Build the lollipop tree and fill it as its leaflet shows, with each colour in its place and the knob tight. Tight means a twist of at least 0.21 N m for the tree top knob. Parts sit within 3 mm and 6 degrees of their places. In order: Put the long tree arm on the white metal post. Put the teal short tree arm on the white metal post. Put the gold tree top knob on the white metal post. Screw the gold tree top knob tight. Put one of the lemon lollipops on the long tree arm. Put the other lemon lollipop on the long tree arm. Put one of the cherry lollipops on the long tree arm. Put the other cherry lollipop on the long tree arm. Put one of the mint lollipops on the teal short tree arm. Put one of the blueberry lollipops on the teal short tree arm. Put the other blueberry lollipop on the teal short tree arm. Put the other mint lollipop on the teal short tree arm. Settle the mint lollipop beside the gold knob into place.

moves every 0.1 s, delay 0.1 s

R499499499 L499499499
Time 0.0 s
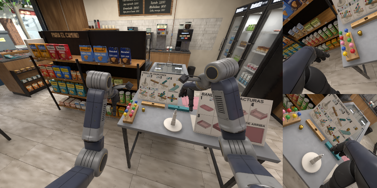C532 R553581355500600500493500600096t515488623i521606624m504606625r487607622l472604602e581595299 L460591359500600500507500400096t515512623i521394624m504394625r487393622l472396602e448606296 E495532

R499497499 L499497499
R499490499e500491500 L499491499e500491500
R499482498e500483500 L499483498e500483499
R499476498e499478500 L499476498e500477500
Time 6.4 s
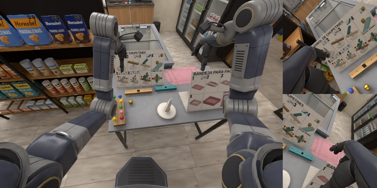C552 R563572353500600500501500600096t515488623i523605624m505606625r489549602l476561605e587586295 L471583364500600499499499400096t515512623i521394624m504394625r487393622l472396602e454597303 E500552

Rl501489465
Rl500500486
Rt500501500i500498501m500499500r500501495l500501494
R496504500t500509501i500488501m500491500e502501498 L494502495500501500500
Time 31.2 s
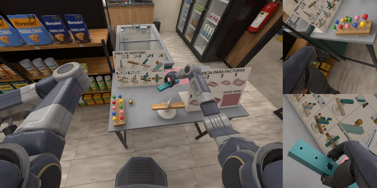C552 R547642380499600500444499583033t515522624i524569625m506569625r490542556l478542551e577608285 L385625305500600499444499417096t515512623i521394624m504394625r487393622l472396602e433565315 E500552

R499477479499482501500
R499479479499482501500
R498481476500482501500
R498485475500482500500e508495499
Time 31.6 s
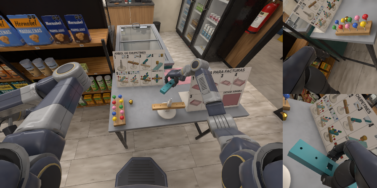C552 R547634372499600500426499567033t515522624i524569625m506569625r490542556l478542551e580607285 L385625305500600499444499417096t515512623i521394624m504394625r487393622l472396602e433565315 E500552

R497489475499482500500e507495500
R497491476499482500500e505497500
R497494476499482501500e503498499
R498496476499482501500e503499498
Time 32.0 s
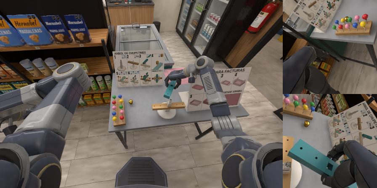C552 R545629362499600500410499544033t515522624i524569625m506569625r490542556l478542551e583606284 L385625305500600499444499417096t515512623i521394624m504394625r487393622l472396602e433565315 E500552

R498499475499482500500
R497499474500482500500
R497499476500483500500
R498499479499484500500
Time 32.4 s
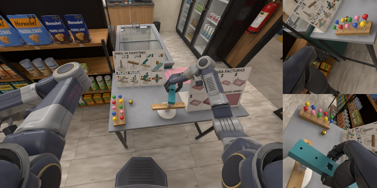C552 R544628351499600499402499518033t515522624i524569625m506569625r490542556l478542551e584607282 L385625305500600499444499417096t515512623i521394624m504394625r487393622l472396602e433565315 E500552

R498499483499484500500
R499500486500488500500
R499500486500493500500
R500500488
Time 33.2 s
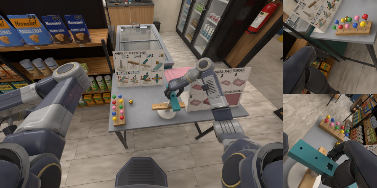C552 R543628341499600498400499493033t515522624i524569625m506569625r490542556l478542551e584608280 L385624305500600499444499417096t515512623i521394624m504394625r487393622l472396602e433565315 E500552

hold
R498504498
R496508498501500500500
R496510499
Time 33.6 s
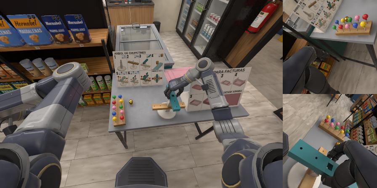C552 R543629341499600498400499493033t515522624i524569625m506569625r490542556l478542551e584609280 L385625305500600499444499417096t515512623i521394624m504394625r487393622l472396602e433565315 E500552

R498510500
R500506499
hold
hold
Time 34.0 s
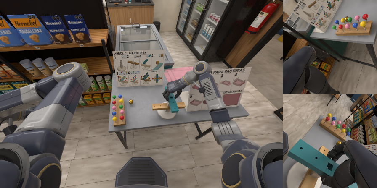C552 R541633341499600498400499493033t515522624i524569625m506569625r490542556l478542551e583610279 L385625305500600499444499417096t515512623i521394624m504394625r487393622l472396602e433565315 E500552

hold
R501499499
hold
R501500499
R501501499
R501502499
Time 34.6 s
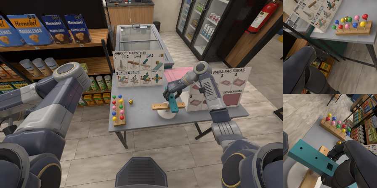C552 R542633341499600499400499493033t515522624i524569625m506569625r490542556l478542551e583610279 L385625305500600499444499417096t515512623i521394624m504394625r487393622l472396602e433565315 E500552

R500502499
hold
hold
hold
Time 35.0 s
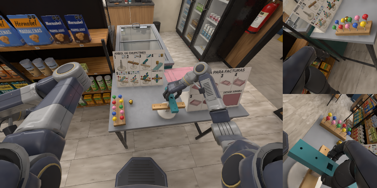C552 R542634341499600498400499493033t515522624i524569625m506569625r490542556l478542551e583611278 L385625305500600499444499417096t515512623i521394624m504394625r487393622l472396602e433565315 E500552

R500502499500498501500
R500505498500497501500
R500509499500498500500
R500511499
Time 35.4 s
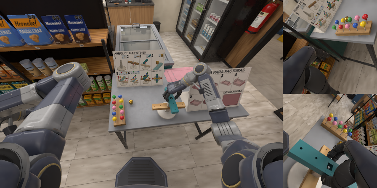C552 R542636341498600498400498491033t515522624i524569625m506569625r490542556l478542551e582611278 L385625305500600499444499417096t515512623i521394624m504394625r487393622l472396602e433565315 E500552

R500509499
R500506499
R500503499
hold
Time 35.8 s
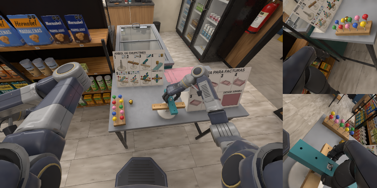C552 R542640341499600498400499490033t515522624i524569625m506569625r490542556l478542551e582612278 L385625305500600499444499417096t515512623i521394624m504394625r487393622l472396602e433565315 E500552

R500500499
hold
Rt500516497i499492498m500492498r500501500
Rt500505499i500497499m500497499
Rt500499500i500501500m500501500r500499500
Rt500498500i500502500m500502500r500499500
Rt500497500i500503500m500503500
Rt500496500i500504500m500504500
Rt500490500i500512500m500512500r500500503l501498502
Rt500492500r500499503l500499503
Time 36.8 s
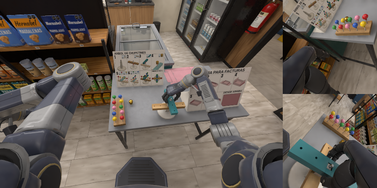C552 R542640341499600498400499490040t515517624i524573625m506573626r490541556l478542551e582612277 L385625305500600499444499417096t515512623i521394624m504394625r487393622l472396602e433565315 E500552

Rt500495500r500499507l501498505
Rt500499500l500499503
R500498499
R500490499r500500502l500500502
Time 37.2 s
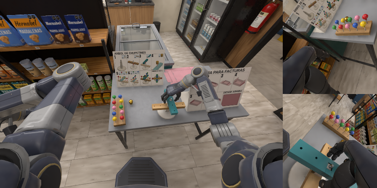C552 R542640341499600498400499490058t515510624i524583625m506583626r490540563l478540556e582612277 L385625305500600499444499417096t515512623i521394624m504394625r487393622l472396602e433565315 E500552

R500481499r500500502e505491507
R498473500r500500502
R495470501500501500500l500500502
R488479503500506500500
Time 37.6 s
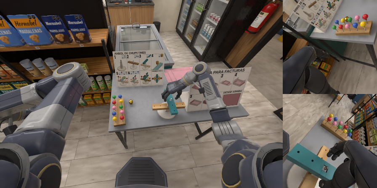C552 R541633341499600498400499490058t515510624i524583625m506583626r490540565l478540558e583609280 L385625305500600499444499417096t515512623i521394624m504394625r487393622l472396602e433565315 E500552

R481491504500512500500
R476499505500516500500l501499501
R473502506500518500500
R470505507501518500500
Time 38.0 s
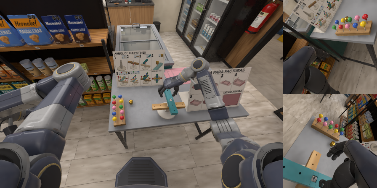C552 R534627344499600498400499506058t515510624i524583625m506583626r490540566l478539560e581610281 L385625305500600499444499417096t515512623i521394624m504394625r487393622l472396602e433565315 E500552

R468508507501518500500
R467512507500518500500
R465516508500517499500e487508499
R464520508501517499500e486507499
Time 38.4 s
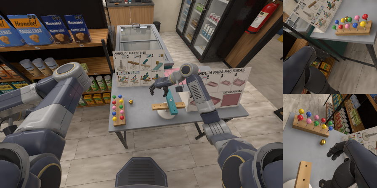C552 R520631348499600498406499533058t515510624i524583625m506583626r490540566l479539560e575614280 L385625305500600499444499417096t515512623i521394624m504394625r487393622l472396602e434565315 E500552

R464522508501518500500
R465522507501518500500
R466522507501517500500
R466522507501517500500
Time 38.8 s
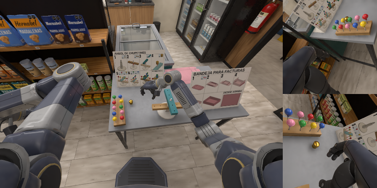C552 R504640352499600499418500557058t515510624i524583625m506583626r490540566l479539560e568617280 L385625305500600499444499417096t515512623i521394624m504394625r487393622l472396602e434565315 E500552

R465522507501518499500
R465523507501518499500
R465522508501517500500
R467520508501516500500
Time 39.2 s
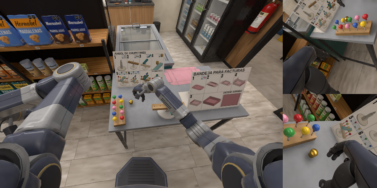C552 R487652356500600499438501578058t515510624i524583625m506583626r490540566l479539560e556619283 L385625305500600499444499417096t515512623i521394624m504394625r487393622l472396602e434565315 E500552

R471517507501515500500
R478513504501512500500
R486509502501508500500
R494504501
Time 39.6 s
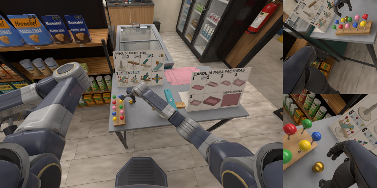C552 R476658359500600500453500588058t515510624i524583625m506583626r490540566l479539560e549617285 L385625305500600499444499417096t515512623i521394624m504394625r487393622l472396602e434565315 E500552

R499501500500501500500
hold
hold
R501506498t500504500i500496500m500496500
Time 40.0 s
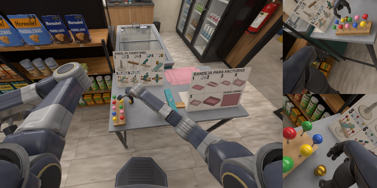C552 R474659360500600500456500590058t515510624i524583625m506583626r490540566l479539560e546617286 L385625305500600499444499417096t515512623i521394624m504394625r487393622l472396602e434565315 E500552

R501513498t500506500i500497500m500497499l500500499
R502518498t501518498i499491499m500491498r500500498l500500498
R502518498t500503500i500498500m500498500r500500501l500501500
R501517498t501513498i499492499m500492499r500500498l500501499
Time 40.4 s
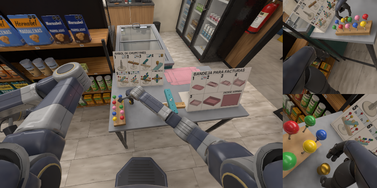C552 R475665359500600500456500590040t515521624i523577625m506577624r490540565l479539559e546618285 L385625305500600499444499417096t515512623i521394624m504394625r487393622l472396602e434565315 E500552

R501513499t499493501i500502501m500502501r500500501l500500501
R501507499
R501502499
hold
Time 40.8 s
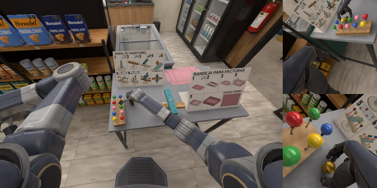C552 R474670359500600500456500590045t515517624i523578626m506578625r490540566l479539560e546619284 L385625305500600499444499417096t515512623i521394624m504394625r487393622l472396602e434565315 E500552

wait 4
R501498499
hold
hold
hold
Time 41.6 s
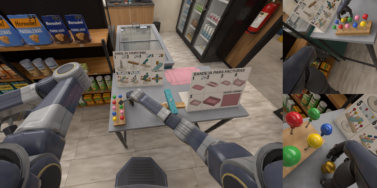C552 R474670359500600500456500590048t514516625i523578626m506578625r490540566l479539560e546619284 L385625305500600499444499417096t515512623i521394624m504394625r487393622l472396602e434565315 E500552

R502500501t501506500i500494500m500495500
Re501497505
R501499500t500506500i500494500m500495500
Rt500505500i500493500m500495500
R500499499t500504500i500493500m500495500
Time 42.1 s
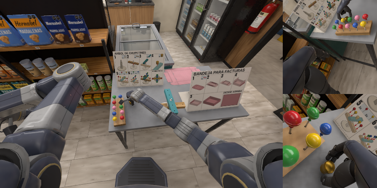C552 R475670360500600500456500590037t515521625i523572626m506573625r490540566l479539560e546618284 L385625305500600499444499417096t515512623i521394624m504394625r487393622l472396602e434565315 E500552

Rt500505500i500493500m500495500
Rt500505500i500493500m500495500
Rt500501500m501495500
R501498499i500498499m501495500
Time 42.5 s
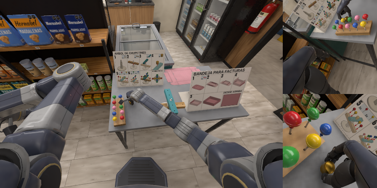C552 R475670360500600500456500590026t515525625i524565626m506567625r490540566l479539560e546618285 L385625305500600499444499417096t515512623i521394624m504394625r487393622l472396602e434565315 E500552

R502496500m500495500
R502491500t501512497i499493498m500498498r500500499l500500499
R502485499t502520495i499489497m499495497r500500497l501500497
R501479499
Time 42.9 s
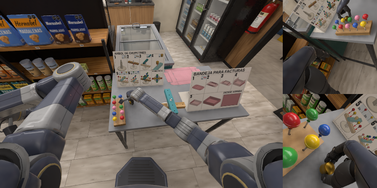C552 R475668360500600500456500590024t515524625i524563626m506564626r490540566l479539560e546618285 L385625305500600499444499417096t515512623i521394624m504394625r487393622l472396602e434565315 E500552

R500475499m500494498r500500497l501501497
R500476499i498489497r500500497l501500497
R501481499r500500497l500500498
R501489499m499493498r500500497l500500498
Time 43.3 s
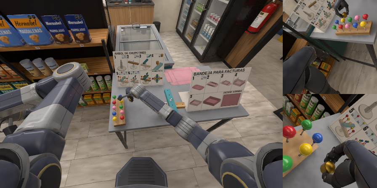C552 R475659360500600500456500590021t515527624i525563626m506564625r490540562l479540556e547617286 L385625305500600499444499417096t515512623i521394624m504394625r487393622l472396602e434565315 E500552

Rt503519494i497488496m499492497r500501497l500500498
Rt503522494i497487496l500501498
Rt503522493i497486495m500492496r500501498l500501498
R502499499
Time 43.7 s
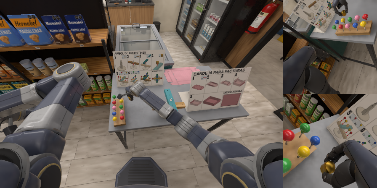C552 R475656360500600500456500590020t515528624i524563626m506563625r490541558l479540553e547616287 L385625305500600499444499417096t515512623i521394624m504394625r487393622l472396602e434565315 E500552

R507496498500497500500r499501498l500501499
R514493496500493500500
R521490493500489500500
R527487491500486500500r500502499l500501499
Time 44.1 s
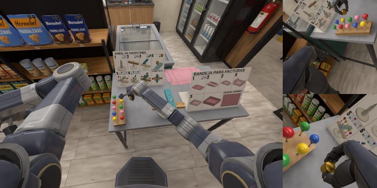C552 R477655359500600500452500588020t515528624i524563626m506563624r490541556l478541551e550617286 L385625305500600499444499417096t515512623i521394624m504394625r487393622l472396602e434565315 E500552

R531484491500484500500
R533483491500483501500e525500495
R533483491500483501500
R534482491499482500500
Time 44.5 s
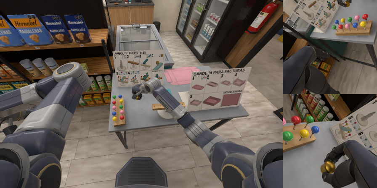C552 R490649356500600500433500574020t515528624i524563626m506563624r490543556l478542551e559619282 L385625305500600499444499417096t515512623i521394624m504394625r487393622l472396602e434565315 E500552

R534482491499482500500
R534482491500482500500
R533482491500482500500
R533483490499482500500
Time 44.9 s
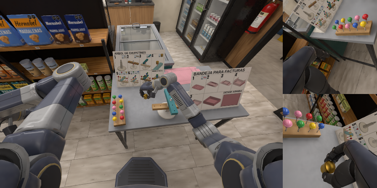C552 R504641352500600501416499554020t515528624i524563626m506563624r490543556l478542551e568618280 L385625305500600499444499417096t515512623i521394624m504394625r487393622l472396602e434565315 E500552

R534483490499482499500
R534483491499483499500
R534483491499483500500
R534483491499482500500
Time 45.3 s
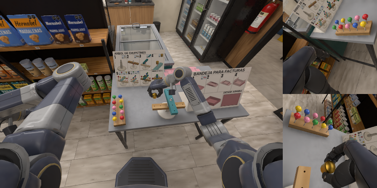C552 R518634348500600500405500530020t515528624i524563626m506563624r490543556l478542551e575614280 L385625305500600499444499417096t515512623i521394624m504394625r487393622l472396602e434564315 E500552

R534482491499482500500
R532482491499483500500e516483508
R530485491499484500500e515483507
R527487492500485500500e516483505
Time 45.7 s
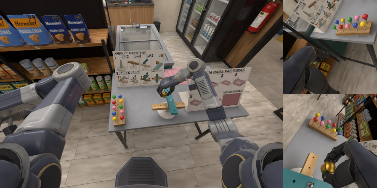C552 R534626343500600500400500500020t515528624i524563626m506563624r490543555l478542551e583607282 L385625305500600499444499417096t515512623i521394624m504394625r487393622l472396602e433564315 E500552

R521490494500489500500e517482504
R515493496499493499500e515483503
R508496497499496499500e508490503
Re502496502
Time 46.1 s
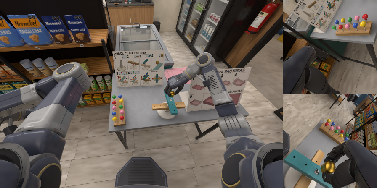C552 R542623341500600500401500486020t515528624i524563626m506563624r490543556l478542551e588602283 L385625305500600499444499417096t515512623i521394624m504394625r487393622l472396602e433565315 E500552

R499499499
hold
hold
hold
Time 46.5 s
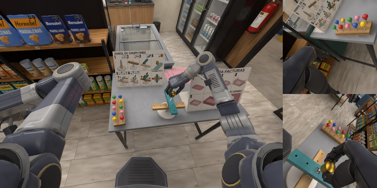C552 R542622341500600499401500485020t515528624i524562626m506563624r490543556l478542551e589601283 L385625305500600499444499417096t515512623i521394624m504394625r487393622l472396602e433565315 E500552

R500500499
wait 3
R499506498501500500500
R499512497
R499514496
